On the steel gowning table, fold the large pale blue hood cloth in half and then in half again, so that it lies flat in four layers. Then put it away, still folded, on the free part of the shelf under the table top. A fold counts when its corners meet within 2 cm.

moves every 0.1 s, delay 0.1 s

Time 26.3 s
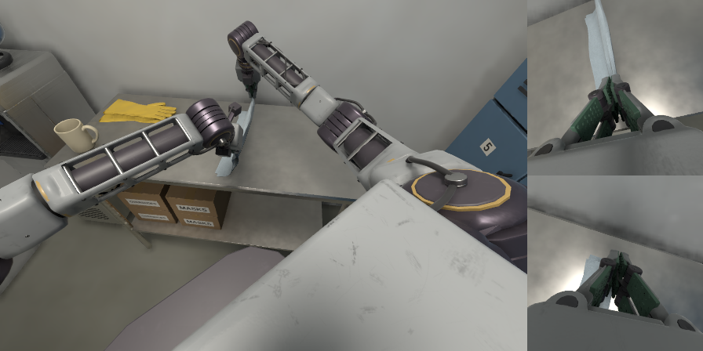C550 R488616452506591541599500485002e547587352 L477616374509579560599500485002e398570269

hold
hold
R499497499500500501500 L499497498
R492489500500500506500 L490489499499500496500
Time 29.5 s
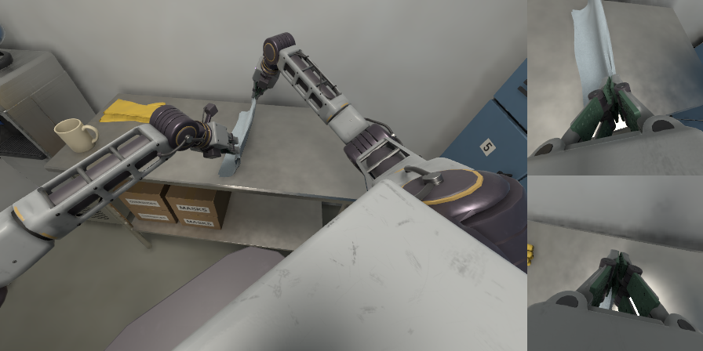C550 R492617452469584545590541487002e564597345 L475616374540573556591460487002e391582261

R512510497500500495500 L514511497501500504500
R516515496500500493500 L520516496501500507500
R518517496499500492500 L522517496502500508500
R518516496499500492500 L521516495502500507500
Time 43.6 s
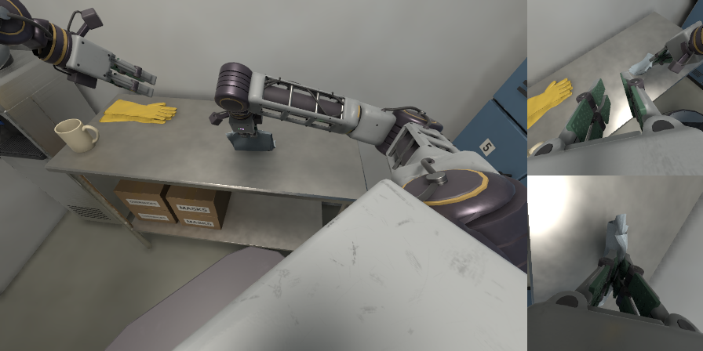C550 R486610385506589546509454588006e580585346 L427569377548567556582488444030e377566253

R497469521486493501500e486483512 L524512517523514487500
R497469521486493501500e486477513 L523513517522514487500
R496470521487492500500e482473514 L521513516518511489500
R494473522487491500500e480473513 L520515514514508492500
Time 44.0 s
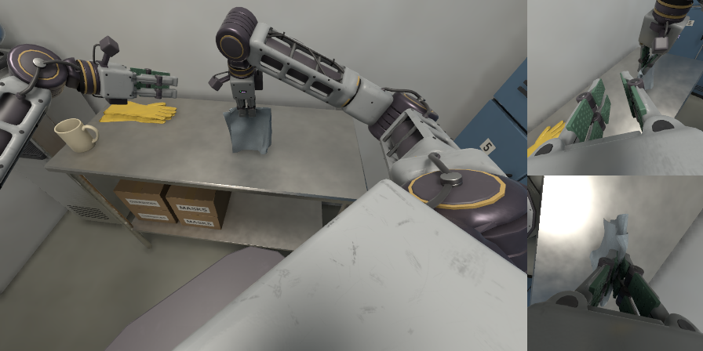C550 R485597395501596527500473596006e575578351 L437574385570538560567495426030e384583255

R492480521490485499490e481475511 L518516512508504496500
R491488520493478499500e480481509 L515516510
R489493519495474498500e477490507 L514517509
R488495519495474498500e474489507 L514517509
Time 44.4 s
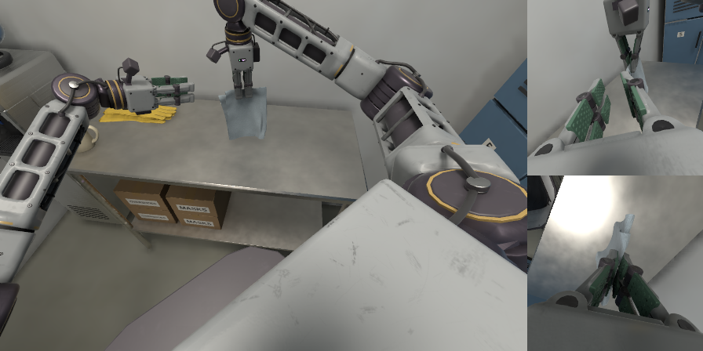C550 R482589405499599510478489597003e567567355 L445582391577525559561500420030e394591259

R487497519495474498500e472485507 L514519509
R488497518495476498500 L512516508
R493497510497485499500 L508509504
R498498502
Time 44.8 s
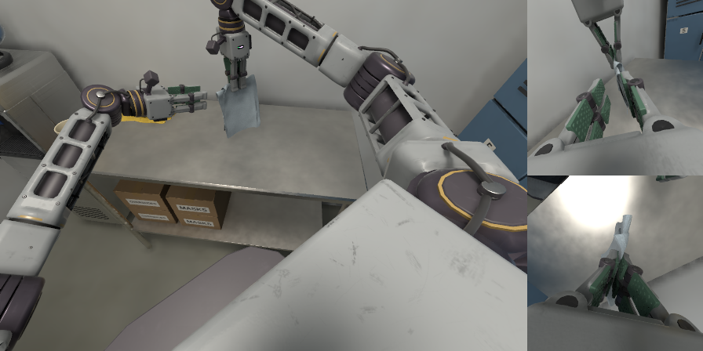C550 R477588414500600501443499582003e556562358 L451590395577525559561500420030e400592262

hold
hold
hold
hold
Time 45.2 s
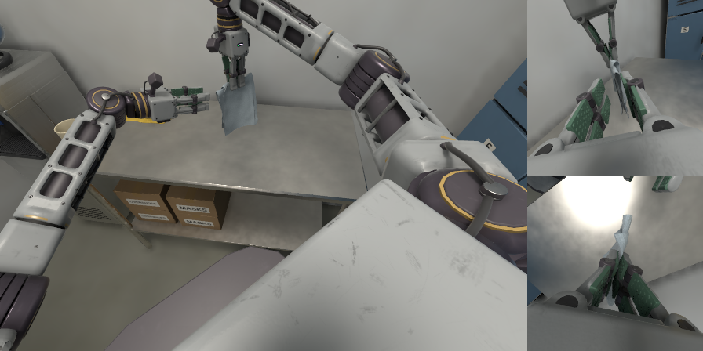C550 R477588415500600501439499579003e555562358 L452591396577525559561500421030e400593262

R500499499
R500499499 L499498499
hold
hold
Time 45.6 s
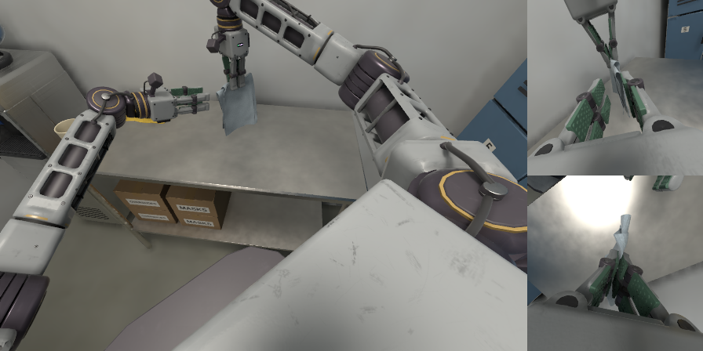C550 R477589415500600500439500580003e555562358 L452591396577525559561500421030e400593262

hold
L500498498
hold
hold
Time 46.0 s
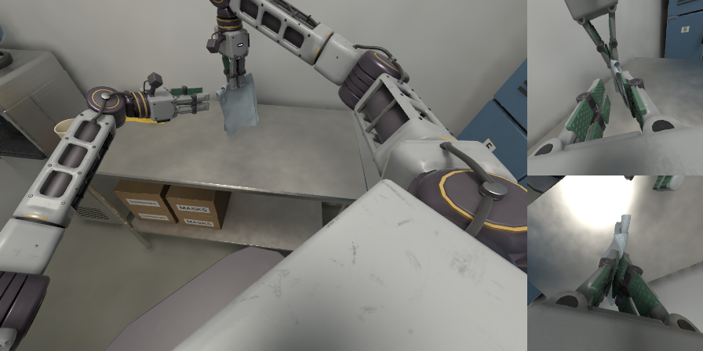C550 R477589415500600501439499580003e555562358 L452591396577525559561500421030e400593262

hold
hold
hold
hold
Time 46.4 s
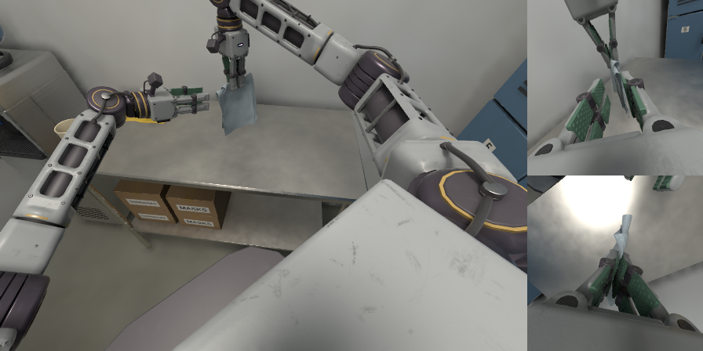C550 R477589415500600501439499580003e555562358 L452591396577525559561500421030e400593262

hold
hold
hold
hold
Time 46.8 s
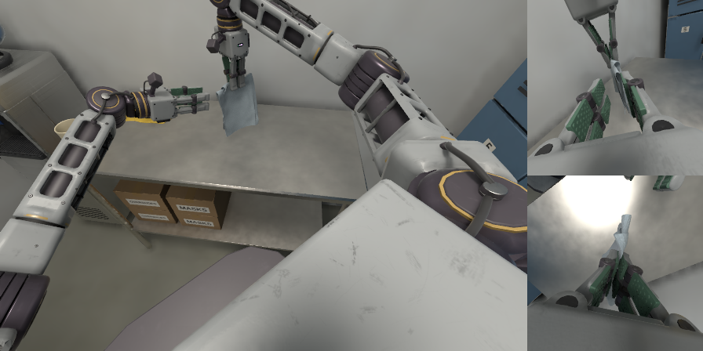C550 R477589415500600501439499580003e555562358 L452591396577525559561500421030e400593262

hold
hold
hold
hold
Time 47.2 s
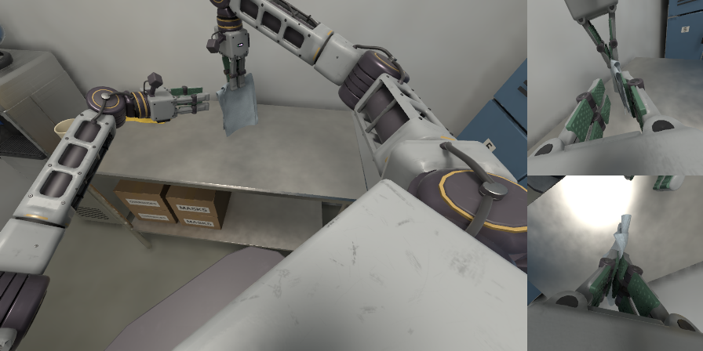C550 R477589415500600501439499580003e555562358 L451591396577525559561500421030e400593262

hold
hold
hold
hold
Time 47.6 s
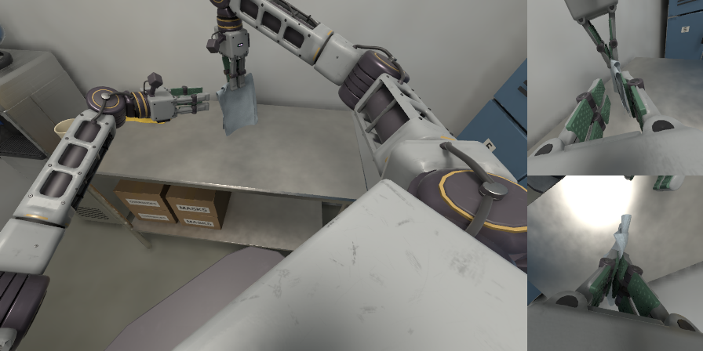C550 R477589415500600501439499580003e555562358 L452591396577525559561500421030e400593262

L506501499
L512504500
L514505502
L512504503
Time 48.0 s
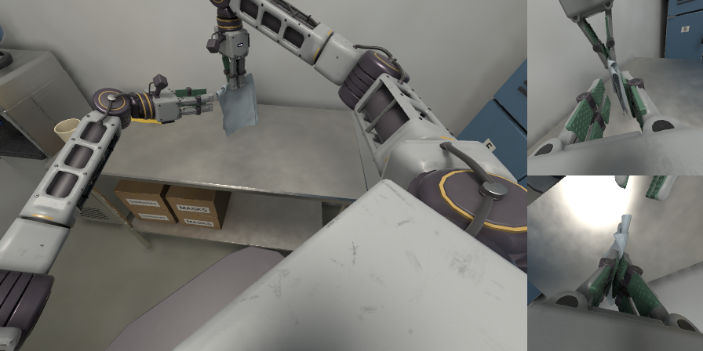C550 R477589415500600501439499580003e555562358 L455593397577525559561500421030e402593263

L511502503
L509500504
L508498504
L508497504
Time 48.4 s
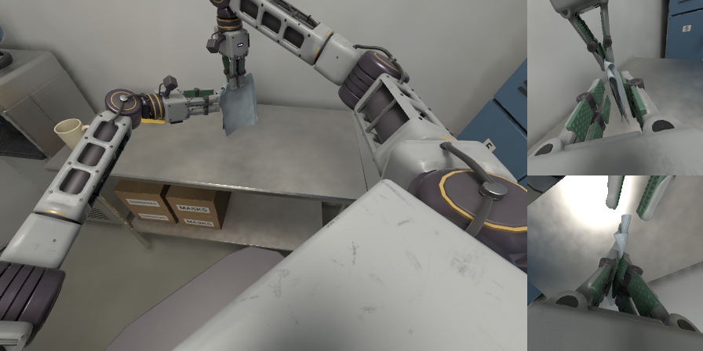C550 R477589415500600501439499580003e555562358 L459594399577525559561500421030e405593265

L505497502501500500500
hold
hold
hold
hold
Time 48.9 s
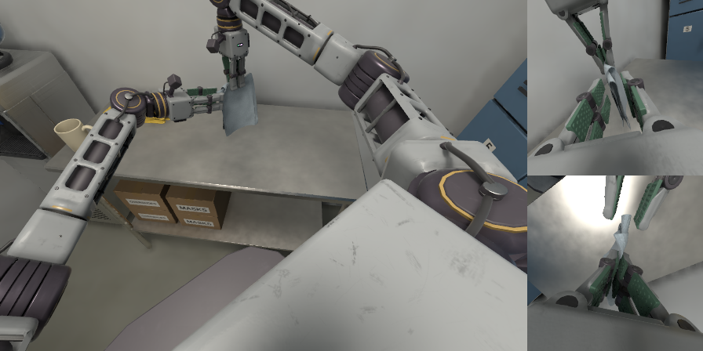C550 R476589415500600501439499580003e555562358 L461594400577524559561500420030e407592266

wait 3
L500498497500500500470
hold
L500498498
hold
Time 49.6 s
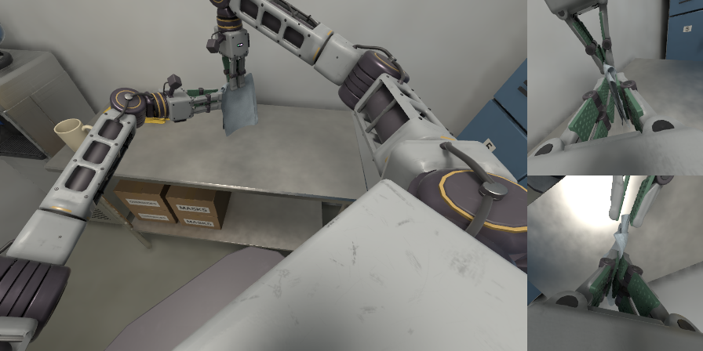C550 R476589415500600501439499580003e555562358 L461594400577525559561500421006e407592266

hold
hold
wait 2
L500496498499500501500
L499493498498500503500
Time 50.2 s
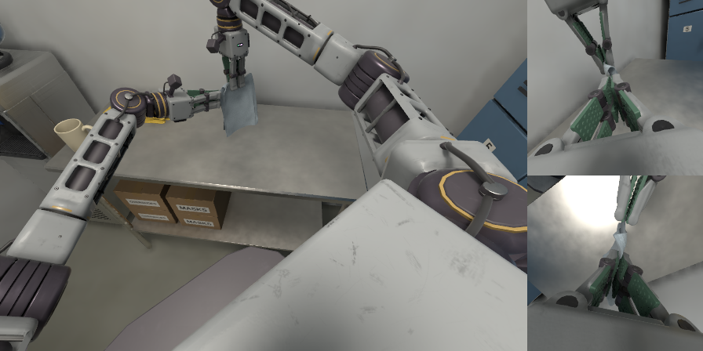C550 R476589415500600501439499580003e555562358 L461594400577525559561500420002e407592266

L499492497497500504500
L499493497497500504500
hold
hold
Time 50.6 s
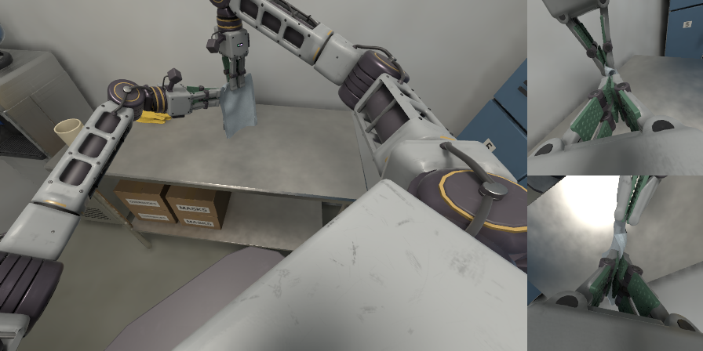C550 R476589415500600500439499580003e555562358 L461592400576531558561500420002e405588267

hold
hold
hold
hold
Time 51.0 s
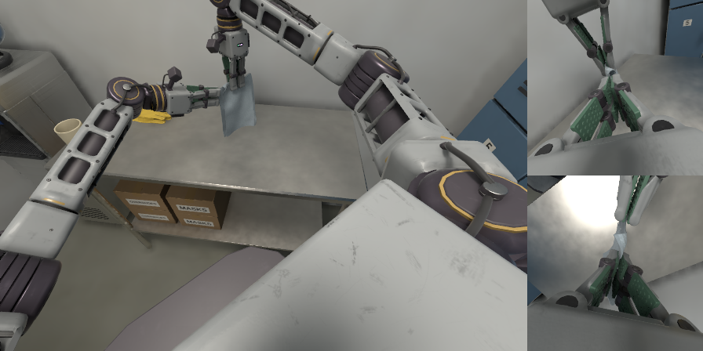C550 R476589415500600500439500580003e555562358 L461592400576531558561500420002e405588267

hold
hold
hold
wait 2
R502502496505499503500 L502501495505500504500
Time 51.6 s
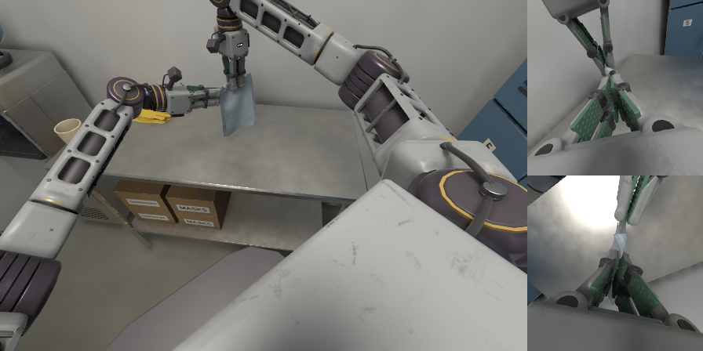C550 R476589415500600500439500580003e555562358 L461592400576531558561500420002e405588267

R504505493510499507500 L504504493509500507500
R506506492512500509500 L505506492511500509500
R507505492511500510500 L505506492512500509500
R508507489509500508500 L506509490510500507500
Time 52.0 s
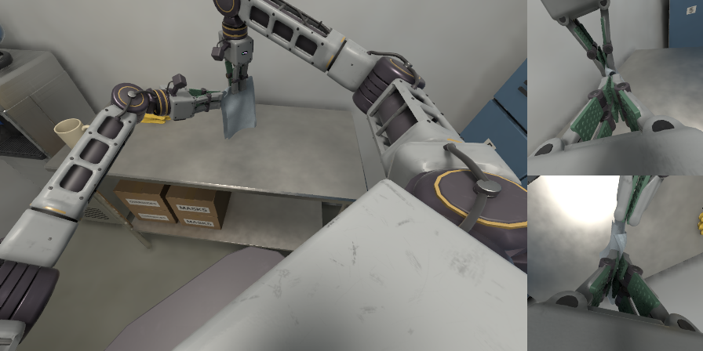C550 R478591413492599512440486578003e565564356 L462594398573531561560514421002e403591264

R509510486507500506500 L508512487508500505500
R511512485506500505500 L510512484506500505500e499517489
R512513483505500505500 L511513482505501504500e499516489
R513514482505500504500 L513514482505501503500e499514489
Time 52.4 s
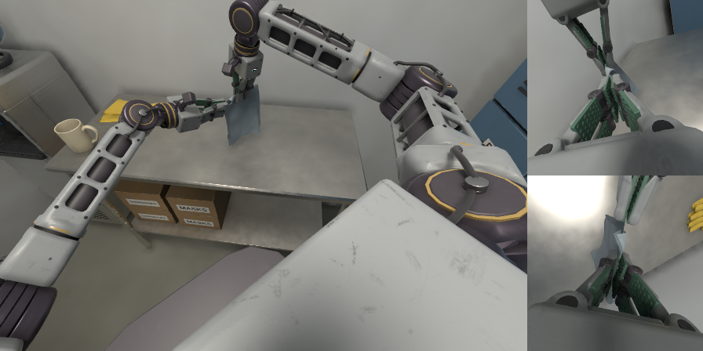C550 R482596408483596524442471576003e579566351 L465599394569530565558530424002e401597259

R514514483504500503500 L512514483505500503500e498513489
R513514483504500503500 L512514482504500503500e499513489
R513514483504500503500 L512515482503501503500
R513514483503500503500 L512514483504501503500
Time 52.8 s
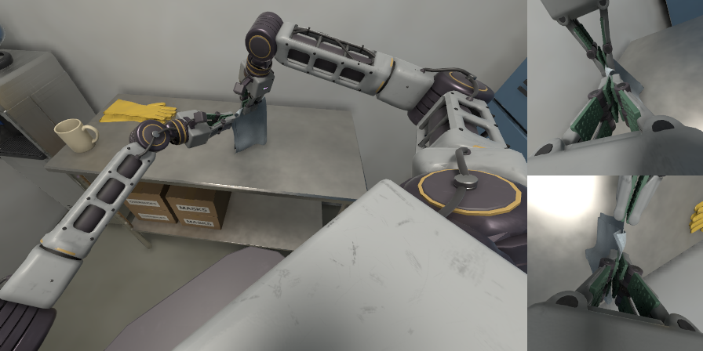C550 R487602401478593530443463573003e592565345 L471606387568529567557537426002e399603254

R513515483503500503500 L512515483504500503500
R513515484504500503500 L512515482504500502500
R513515484504500503500 L512514482503500502500
R513515484503500502500 L511515483503500503500
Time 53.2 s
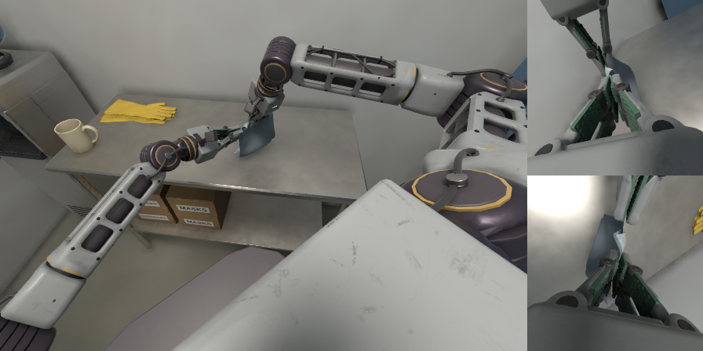C550 R492610394474590535445456571003e602561338 L476613381567528568555543428002e398608249

R512514486503500502500 L510514485503501503500
R507508491 L507508490
R503502496 L502502495501500500500
hold
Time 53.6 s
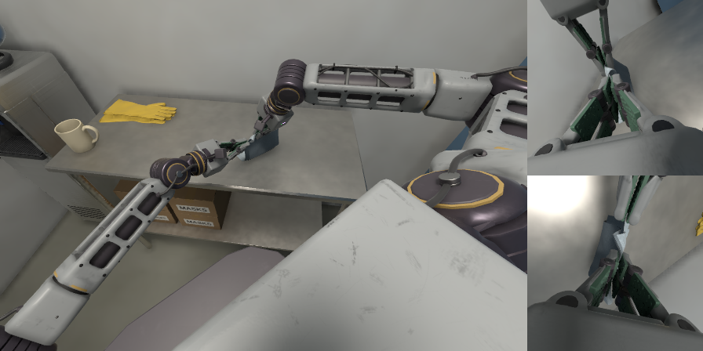C550 R496616389471588538446452569003e608557333 L480619376567528569553548430002e397612245

hold
hold
R501499499501501501500 L500498497501500501500
R505503494504501503500 L503504492503500502500
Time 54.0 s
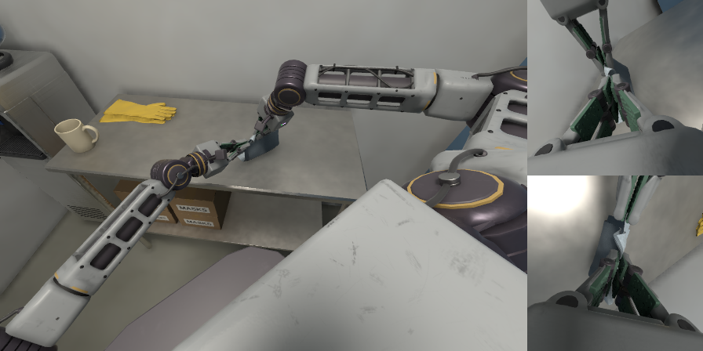C550 R497616389471588538446452570003e608557332 L480619375566527570553548430002e398612245

R510509488506501504500 L507510487504501504500
R512512485507501504500 L510513484505501504500
R512511486506501504500 L510512484505500504500
R508507491 L506507489504500503500
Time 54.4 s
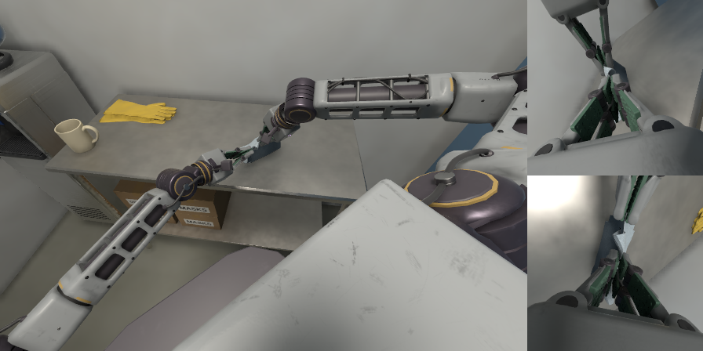C550 R500620384466583544450444566003e612553328 L483624371565527571550555433002e398614242

hold
hold
hold
L500498498
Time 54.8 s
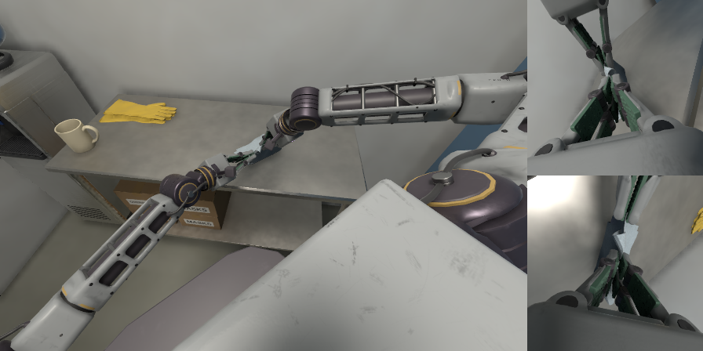C550 R501622382465582545451443566003e614551325 L484625370565526572549557434002e398616240

hold
hold
hold
L499499498500500500520
hold
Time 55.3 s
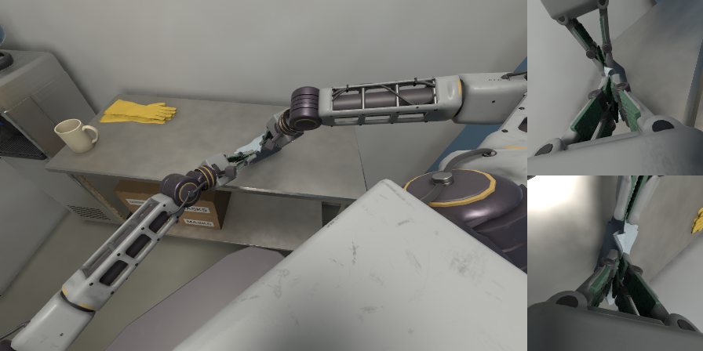C550 R501622383466582545451443566003e614550325 L484625370565526572549557434002e398616241

hold
hold
hold
hold
L492495488
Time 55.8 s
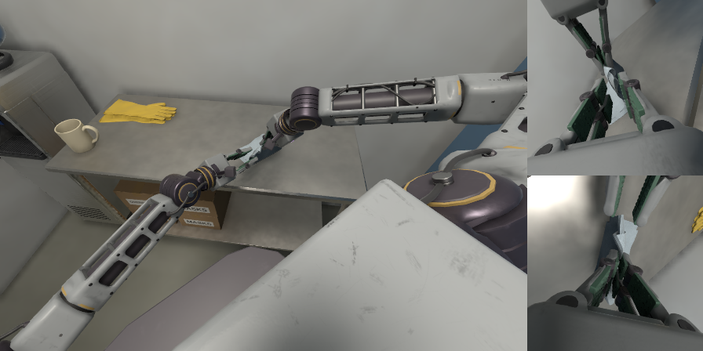C550 R501622383466582546451443566003e614551325 L484625370565526572549557434022e398616240

L483492479499500500540
L478490482496499499540
R500499497501500501500 L480489492493499499540
R506506492503500502500 L483490504489498499540
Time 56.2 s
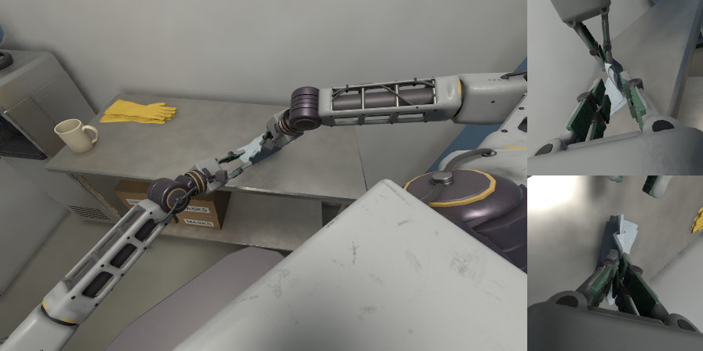C550 R501622383466582546451443566003e614551325 L478623364564528571550555433035e393616235

R512514485505500504500 L485492513485497499540
R515517482507500505500 L486492517483497499526
R515516481507499505500 L485491518483497498500
R512514482505499504500 L485491517483497498500
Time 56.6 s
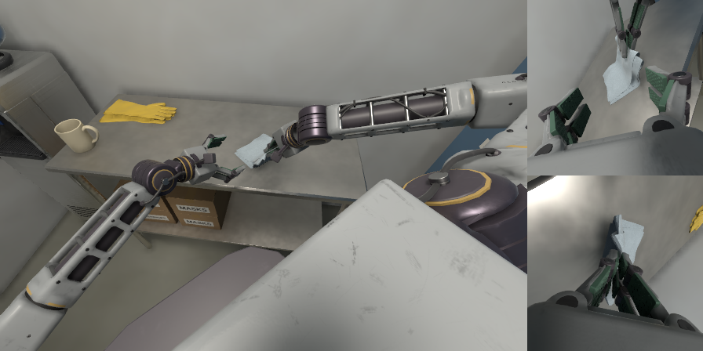C550 R505627378462577551454436562003e617546321 L471620369562541566553540425101e391610241

R509512485504500503500 L485491517483497499500
R508510488503500502500 L485491517483496499500
R507508490502500502500 L485492517483496499500
R504504494 L485491516483497499500
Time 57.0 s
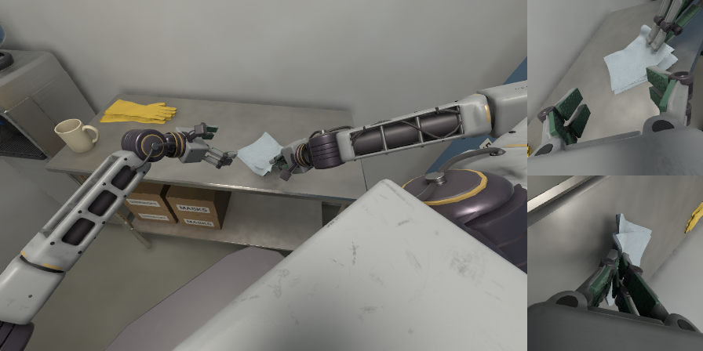C550 R509633372458572555456430557003e619543317 L465617377561556557558518420100e393601252

R501500497501500501500 L486491515484497499500
L491494509490498500500
hold
hold
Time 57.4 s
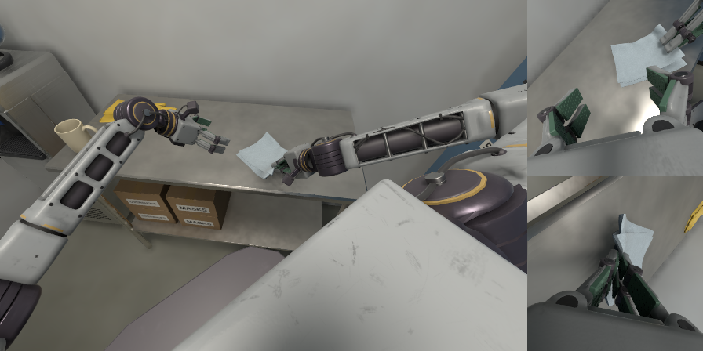C550 R510635370457571556458429556003e619542316 L460615383560566545560500420100e397592261

hold
hold
L500498499
hold
R501498499 L500498499
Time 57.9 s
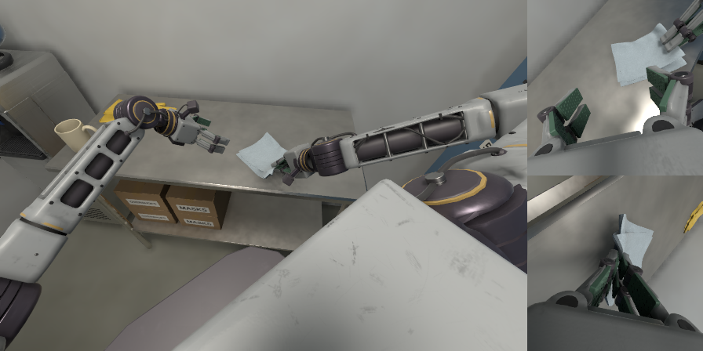C550 R510635370457571556457429556003e619542316 L460615383560566545561500420100e397592261

L500498499
hold
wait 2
R500497499501500500519
R500496499500500500500
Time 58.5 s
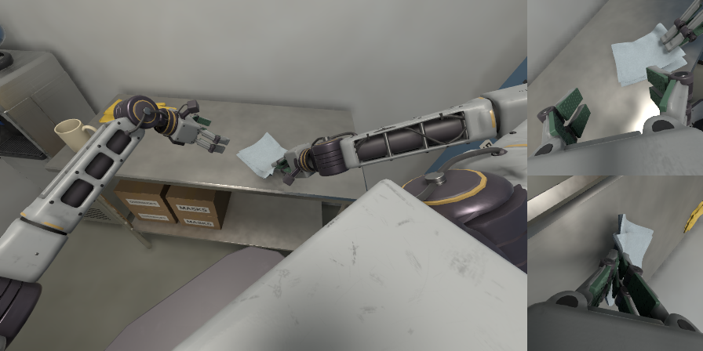C550 R511634370457571556457429556003e619542316 L460615383560566545561500420100e397592261

R500496499
hold
hold
hold
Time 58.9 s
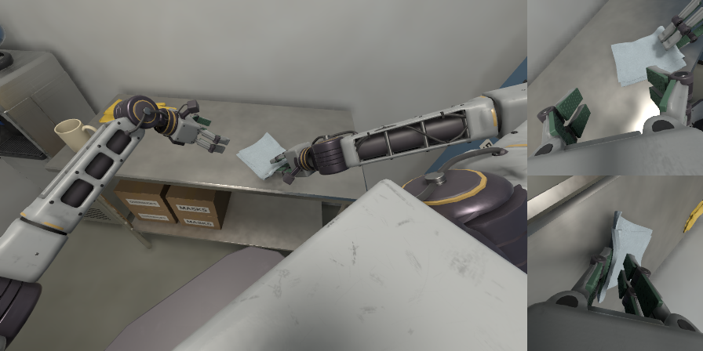C550 R511634370457571556457429556022e620541316 L460615383560566545561500420100e397592261

hold
hold
hold
R500498498
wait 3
R501495497496500496500
R503491495492500493500
R503489494490500492500
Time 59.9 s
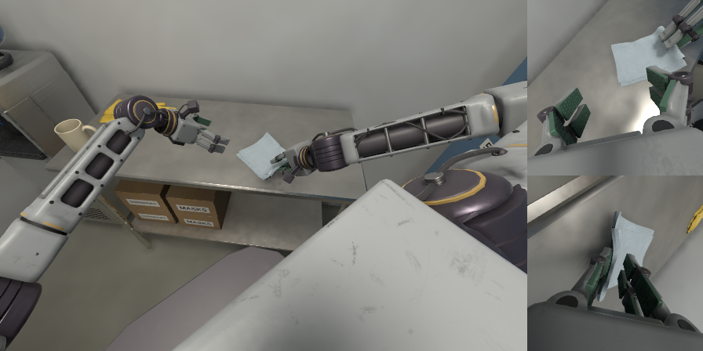C550 R511633370459574553455433559022e619541316 L460615383560566545561500420100e397592261

R502489494490500491500
R500486497490500491500
R498483499489500492500
R497482501489500491540
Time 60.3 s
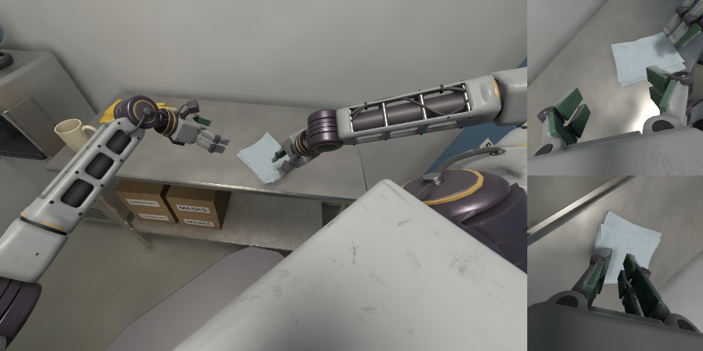C550 R512628368470586541448449568022e619539316 L460615383560566545561500420100e397592261

R496483508488500490500
R493484517486500490500
R491486524486500490500
R491492529488500490500
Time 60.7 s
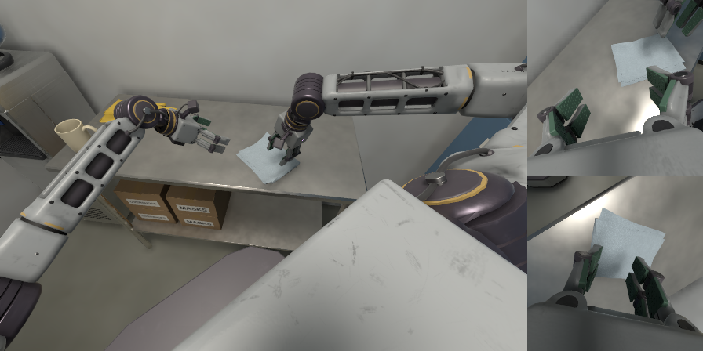C550 R510621374482596524442470576062e615547324 L460615383559566545561500420100e397592261

R492497532489500491500
R491499534489500491500
R491498535490501491500
R492498528492501492500
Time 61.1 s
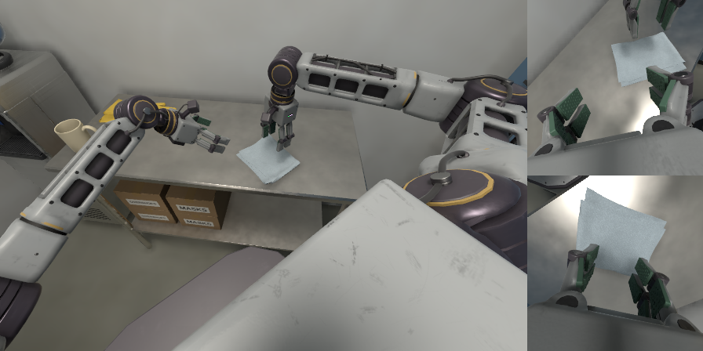C550 R507620388495600506439492579062e602564337 L460615383559566545561500420100e397592261

R496499513
hold
hold
R501498499
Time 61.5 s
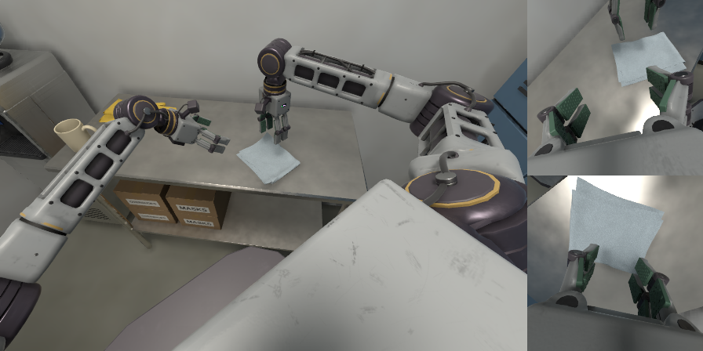C550 R506620394500600500439500579062e593571343 L460615383560566545561500420100e397592261

R500499500500500500500
R499500501
R500508507
R501517514
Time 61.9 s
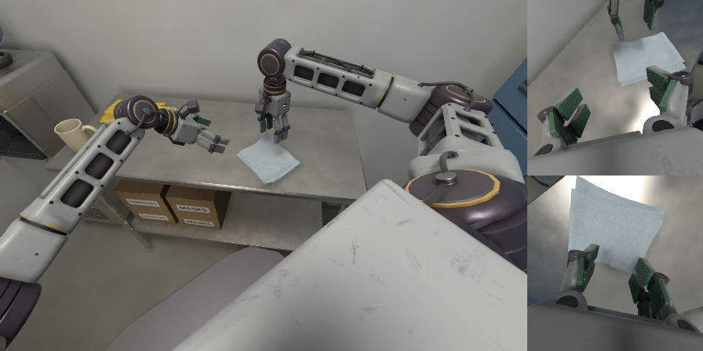C550 R505621395500600500439500579062e592571343 L460615383560566545561500420100e397592261

R501521514500500500500
R501520509
R500518504
R499517501
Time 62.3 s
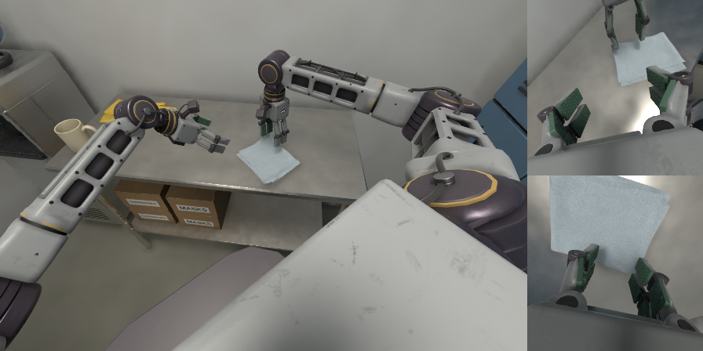C550 R506630400500600500439500579062e590574344 L460615383560566545561500420100e397592261

R499518499
R499517499
R500510499
R500503499
